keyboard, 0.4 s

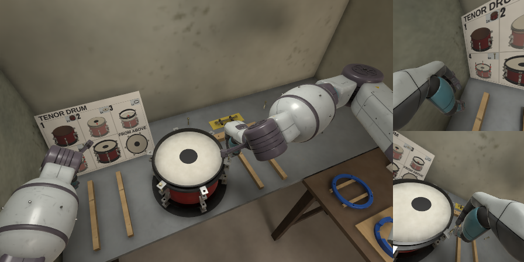R 120 626 467, -2 100 8, -18 -8 98, 0, tips 21 44 153, 24 71 155, 9 54 83. L -475 735 396, 0 100 0, 95 0 -31, 32, tips 22 -32 153, 30 -84 155, 6 -84 154. Base. Camera 877, 0 75 66, 100 0 0

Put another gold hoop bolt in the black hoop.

R> f3 L> x1
